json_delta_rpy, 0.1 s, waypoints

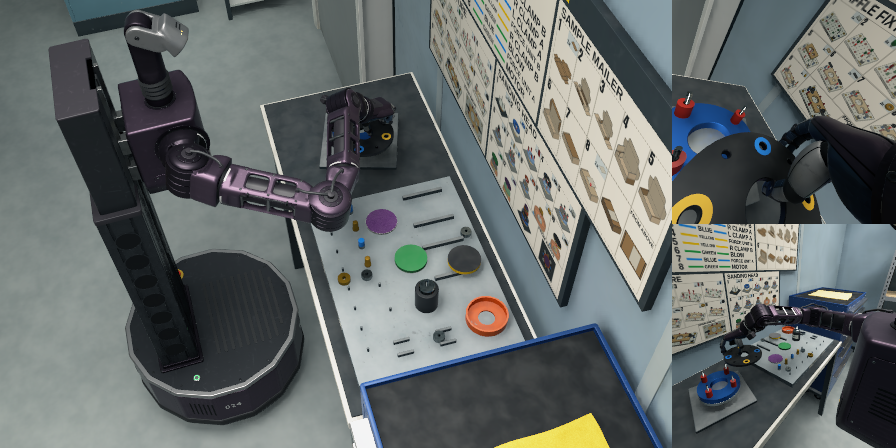R 541 -9 141, 12 8 -99, 89 44 14, 43, tips 13 11 104, 21 67 105, 5 67 105, -9 36 47, -18 35 42. Base. Camera 129 -1400 1577, 12 61 -78, 96 -28 -7

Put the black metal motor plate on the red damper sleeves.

{"arm": {"position": {"x": 3.6, "y": 38.0, "z": 0.2}, "rotation": {"roll": -0.3, "pitch": 0.1, "yaw": 3.7}, "grip": 0.36, "thumb": {"thumb_x": 1.3, "thumb_y": 30.7, "thumb_z": -7.9}, "index": {"index_x": -1.8, "index_y": -16.9, "index_z": -3.0}, "middle": {"middle_x": 0.1, "middle_y": -15.6, "middle_z": -4.3}, "ring": {"ring_x": 0.3, "ring_y": -0.2, "ring_z": -0.2}, "little": {"little_x": 0.3, "little_y": 0.0, "little_z": 0.0}}, "base": {"forward": -0.2, "left": -0.1, "turn_left": 0.0}}
